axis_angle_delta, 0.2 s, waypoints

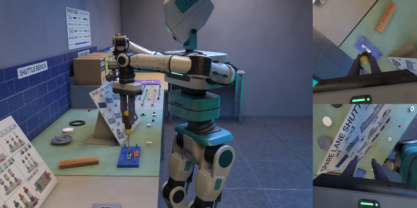R 380 -170 249, 0 1 -100, -97 26 0, 54. L 497 136 187, 0 0 -100, 32 -95 0, 29. Base. Camera 1031 1238 565, -51 -83 -24, -85 52 -1

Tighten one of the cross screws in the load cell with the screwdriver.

right position: 0.0 0.1 0.0
left position: 0.0 0.0 0.4; rotation: 0.00 0.00 -1.00 27.0; gripper: 0.0
base: 0.0 0.0 0.0
